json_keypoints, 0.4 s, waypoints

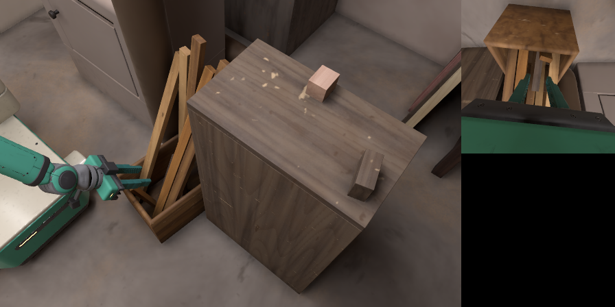R 280 293 246, 15 64 -75, -97 23 0, 44. Camera 806 92 1248, -32 38 -87, 77 64 0
{"arm": {"points": [261.6, 216.0, 336.0, 310.6, 285.9, 245.9, 248.7, 300.4, 246.0]}}

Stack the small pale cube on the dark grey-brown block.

{"arm": {"points": [323.7, 262.5, 403.3, 339.8, 346.7, 313.4, 277.3, 334.4, 313.3]}}
